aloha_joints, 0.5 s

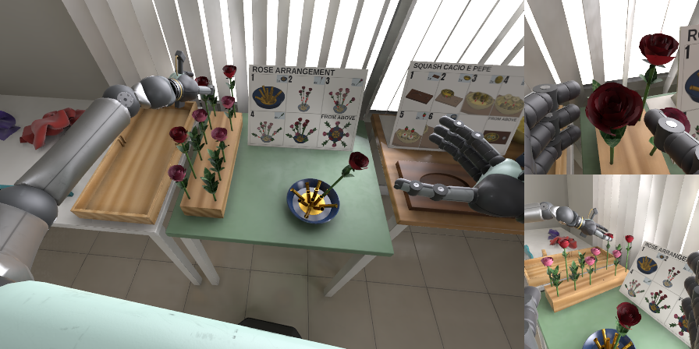R joints -9 38 34 132 -64 20 141, 462 -217 407, 54 84 -7, 84 -52 14, 126, tips 0 -75 145, 23 74 147, 0 74 147, -23 74 147. L joints 37 45 -29 86 -28 -33 149, 793 345 269, 88 -8 -46, -13 -99 -8, 58, tips 0 39 145, 23 -36 146, 0 -36 147, -23 -36 146. Torso joints 781. Base. Camera 127 13 739, 59 11 -80, 18 -98 0
[0.654, 0.782, -0.509, 1.507, -0.496, -0.567, 2.593, 0.46, 0.000, 0.039, 0.145, 0.023, -0.036, 0.146, 0.000, -0.036, 0.147, -0.023, -0.036, 0.146, -0.165, 0.655, 0.588, 2.302, -1.113, 0.341, 2.468, 1.00, 0.000, -0.075, 0.145, 0.023, 0.074, 0.147, 0.000, 0.074, 0.147, -0.023, 0.074, 0.147, 0.781, 0.000, 0.000, 0.000]

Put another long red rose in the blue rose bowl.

[0.665, 0.767, -0.516, 1.481, -0.486, -0.560, 2.577, 0.32, 0.000, 0.030, 0.145, 0.023, -0.027, 0.146, 0.000, -0.027, 0.147, -0.023, -0.026, 0.147, -0.165, 0.654, 0.588, 2.302, -1.114, 0.342, 2.468, 1.00, 0.000, -0.075, 0.145, 0.023, 0.074, 0.147, 0.000, 0.074, 0.147, -0.023, 0.074, 0.147, 0.781, 0.000, 0.000, 0.000]
